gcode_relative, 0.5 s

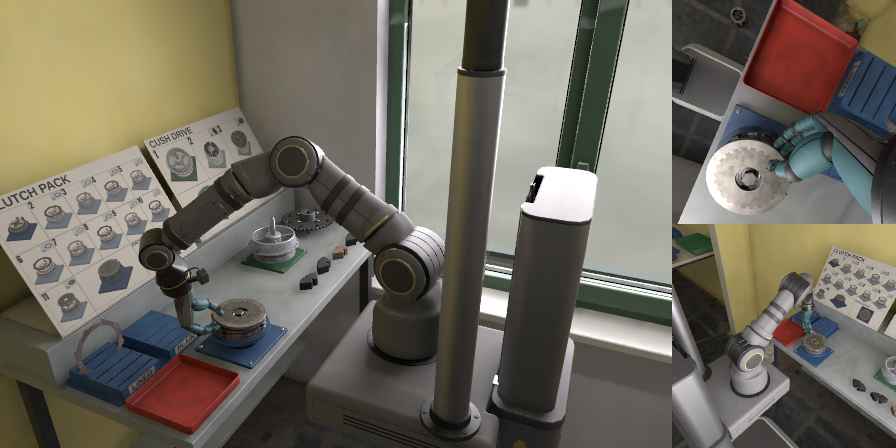R 466 43 86, -31 -76 -57, 22 53 -82, 16, tips 13 26 104, 20 55 106, 6 54 106. Base. Camera -181 780 744, 40 -81 -42, -90 -43 -2

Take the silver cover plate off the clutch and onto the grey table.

G91 G1 X-3.2 Y-9.0 Z3.7 A-1.8 B0.9 C0.1 S3.5
M100 (index) -0.4 -2.0 0.0
